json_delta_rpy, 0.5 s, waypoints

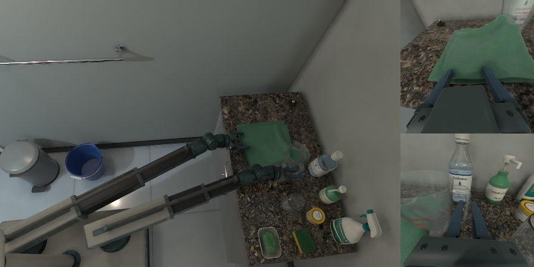R 223 -1048 936, 0 -96 -29, -100 0 0, 19. L 438 -826 889, 18 -85 -49, -98 -21 0, 72. Camera -75 -442 2075, 43 -12 -90, -11 -99 7

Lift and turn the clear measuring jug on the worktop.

{"right": {"position": {"x": 0.6, "y": -0.8, "z": -0.5}, "rotation": {"roll": 0.1, "pitch": 0.1, "yaw": 0.0}, "grip": 0.17}, "left": {"position": {"x": 0.4, "y": 0.0, "z": -1.3}, "rotation": {"roll": 0.6, "pitch": 0.0, "yaw": 0.0}, "grip": 0.77}}
